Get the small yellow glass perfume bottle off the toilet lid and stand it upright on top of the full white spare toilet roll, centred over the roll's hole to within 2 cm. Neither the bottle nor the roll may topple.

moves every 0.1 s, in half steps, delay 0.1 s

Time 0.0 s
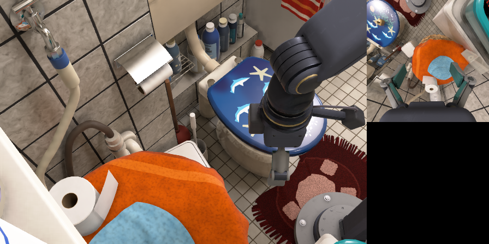C560 R529642314500600500495500400096e587543333

hold
R499502503
R499502510
R500506519501502502500
R500508531502504503500
R499512543500504504500
R499516555502506506500
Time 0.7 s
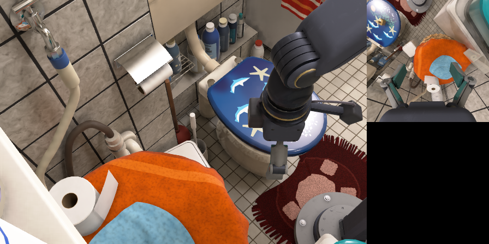C560 R529644320499600501493500400096e588543334

R502520563503508505500
R505526571504508507497
R509532577503508508500
R512536582504508510495
R514540586505510508500
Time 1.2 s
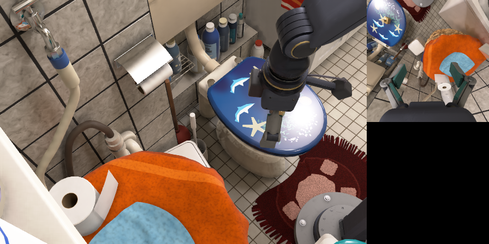C560 R530651339492600502486501401094e588543337

R516544585505512508500
R519550583504510510500
R524552582504510510500
R526556581506510510500
R527558580506510510497
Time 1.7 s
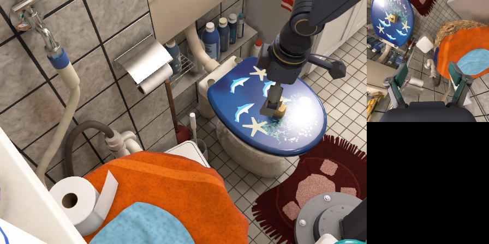C560 R536665362484599507476503403091e579545344

R531560578505512508500
R533562574505512508495
R532564569504510510500
R531568568504510510497
R532570565504510510500
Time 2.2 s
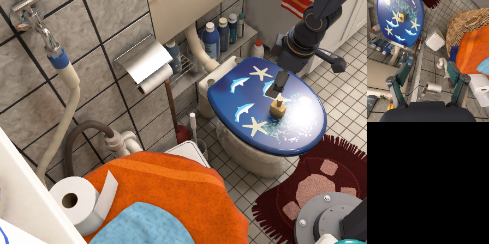C560 R544682382477596513466504406085e572556373

R535572563505510508500e492570600
R534574561505512508500e484576583
R534576557504512510500e479580571
R532578553504510510497e474586559
R532580551505510508500e470592550
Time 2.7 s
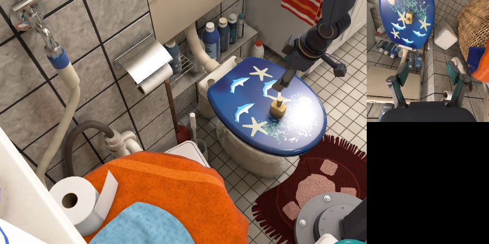C560 R554703399469593519456504410084e569578396

R531582549505512508500e466598540
R531582544504512510500e466602531
R532584539503510508500e465608523
R531586534504510507497e474612519
R531586530505510508500e478614510
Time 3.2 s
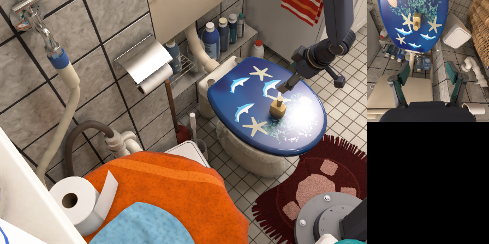C560 R562726411463590525448502415081e561607405

R532584527504510507500e485614502
R527584521504510507500e496606500
R521582518504510507500e497602492
R516574514503510505500e500590488
R513566509503508505497
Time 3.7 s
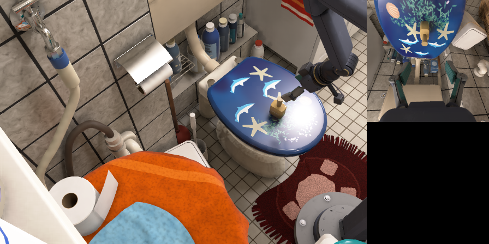C560 R569750417459586531440500420079e560636405

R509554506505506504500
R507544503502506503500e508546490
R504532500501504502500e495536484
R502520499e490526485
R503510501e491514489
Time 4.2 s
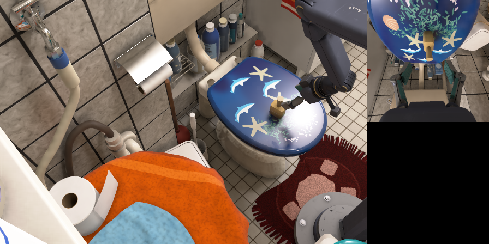C560 R571762418457584535436500423076e562649402

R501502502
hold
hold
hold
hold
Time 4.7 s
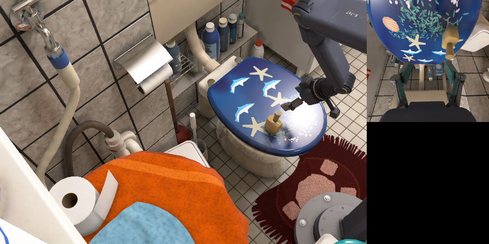C560 R572763418458584535436500423076e561649401

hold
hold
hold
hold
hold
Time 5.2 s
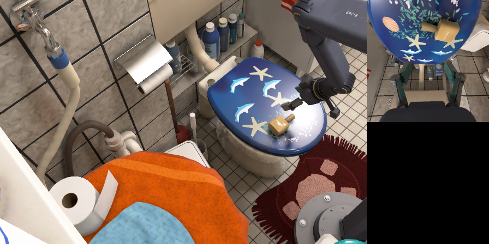C560 R572763418458584535436500423076e561649401

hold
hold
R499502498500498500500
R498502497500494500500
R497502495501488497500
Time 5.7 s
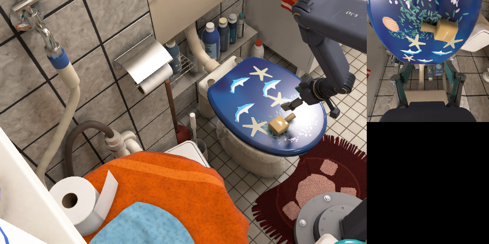C560 R571763418457584534437500422076e561650401

R497504495500484496500
R497508492500478496500
R496510490500472496500
R495512492500470496500
R494512494500468493503
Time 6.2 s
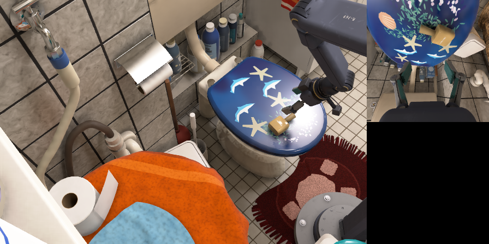C560 R570765416454585525454502411076e560652399

R496514493500468493500
R495514492500468493500
R496512490500466493500
R497512492498466494500e500508496
R496514493498468494500e508502505
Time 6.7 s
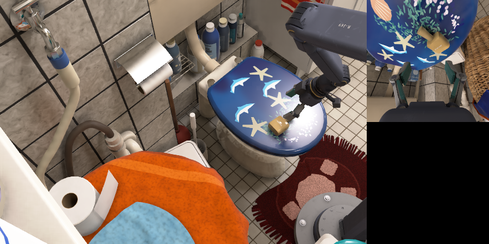C560 R569769414454588510485504401079e558655396

R495512496500468493500e507502503
R497512495501468494500e504502502
R500514496500468493500e508504505
R498516497498466494500e506506501
R498514497498466494500e504506500
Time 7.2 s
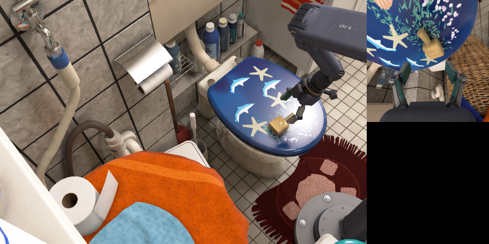C560 R568773413459591496517503401079e560656397

R498514497500468493500e507502503
R499514498500468493500e508502505
R499514498501470494500e502508496
R498512497501472494503e496512490
R498510497500476496500
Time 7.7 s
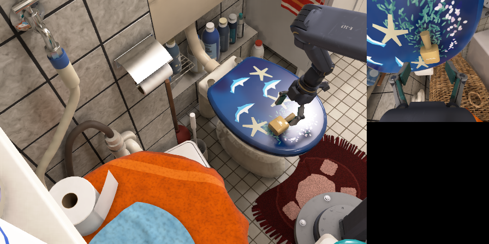C560 R568777412467593485546502411079e561658397

R499508498500480496500e501506497
R499506498501486497500e505500504
R497504499499492498500e506498506
hold
hold
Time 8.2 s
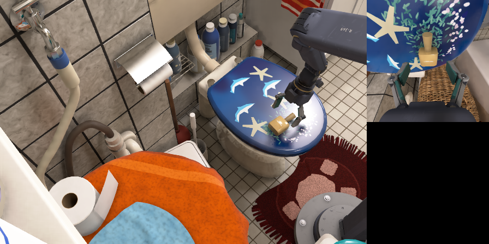C560 R567779411472594480558499419082e562658397

hold
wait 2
R500504500
R499508498500500500497
R498514497
R494518494500500500495
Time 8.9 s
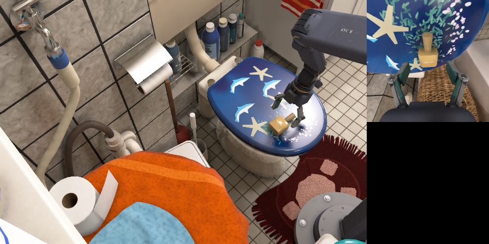C560 R567780411472594479558499419081e562660396

R494520494
R496522493
R496522493503502501500
R496522493500502500496
R497522495e519512504
